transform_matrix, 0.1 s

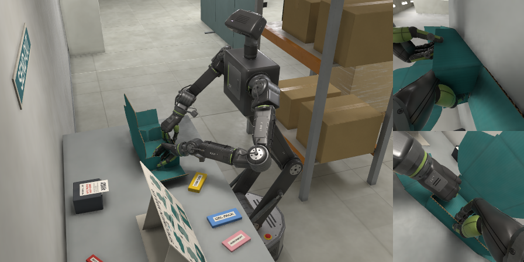R 432 48 72, -4 -1 -100, 97 24 -4, 0, tips 15 38 124, 21 53 125, 4 51 124, -12 47 121, -27 50 109. L 525 144 33, 78 1 -63, -6 100 -6, 0, tips 17 -36 124, 22 -49 125, 5 -51 123, -12 -50 122, -30 -50 110. Base. Camera 792 1600 1119, -25 -81 -53, -95 30 -1
right matrix: -0.245 0.969 -0.043 0.432 0.970 0.244 -0.013 0.048 -0.003 -0.045 -0.999 0.072; gripper: 0.000; thumb: 0.015 0.038 0.124; index: 0.021 0.053 0.125; middle: 0.004 0.051 0.124; ring: -0.012 0.047 0.121; little: -0.027 0.050 0.109
left matrix: -0.626 -0.060 0.777 0.525 -0.088 0.996 0.006 0.144 -0.775 -0.065 -0.629 0.033; gripper: 0.000; thumb: 0.017 -0.036 0.124; index: 0.022 -0.049 0.125; middle: 0.005 -0.051 0.123; ring: -0.012 -0.050 0.122; little: -0.030 -0.050 0.110
base: 0.000 0.000 0.000

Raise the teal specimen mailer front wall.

right matrix: -0.244 0.969 -0.041 0.433 0.970 0.243 -0.015 0.048 -0.004 -0.044 -0.999 0.071; thumb: 0.017 0.052 0.119; index: 0.020 0.045 0.122; middle: 0.005 0.049 0.123; ring: -0.012 0.045 0.120
left matrix: -0.602 -0.060 0.797 0.525 -0.085 0.996 0.010 0.147 -0.794 -0.062 -0.604 0.021; thumb: 0.018 -0.049 0.120; index: 0.021 -0.043 0.122; middle: 0.004 -0.050 0.123; ring: -0.012 -0.048 0.121; little: -0.028 -0.048 0.109
